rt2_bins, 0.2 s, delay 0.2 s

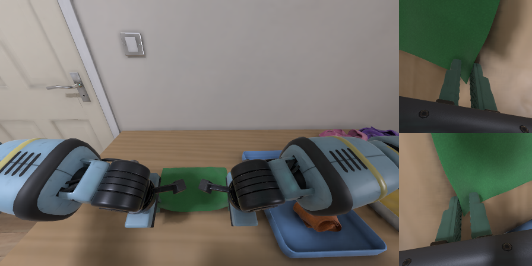R 474 -95 782, 37 0 -93, 93 1 37, 12. L 470 127 784, 37 0 -93, -93 -1 -37, 13. Base. Head 0 32. Camera 250 0 1174, 85 0 -53, 0 -100 0

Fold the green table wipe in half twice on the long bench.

0 127 120 130 128 128 128 195 126 137 130 128 128 128 195 128 128 128 128 128
